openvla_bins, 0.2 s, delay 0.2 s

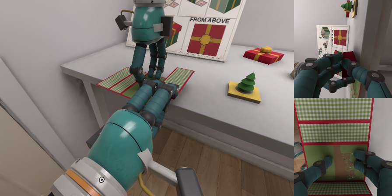R 5 -51 315, 0 79 62, 50 -54 68, 40, tips 0 -29 145, 12 28 146, -12 28 146. L 33 -3 218, 50 -53 68, 0 79 62, 0, tips 0 6 145, 12 -7 146, -12 -7 147. Base. Head 8 38. Camera 170, 0 -79 -62

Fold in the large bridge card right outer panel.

128 128 128 128 128 128 82 128 128 128 128 128 128 128 128 128 125 128 130 128 128 128 0 128 128 128 128 128 128 128 128 128 128 128 128 128 128
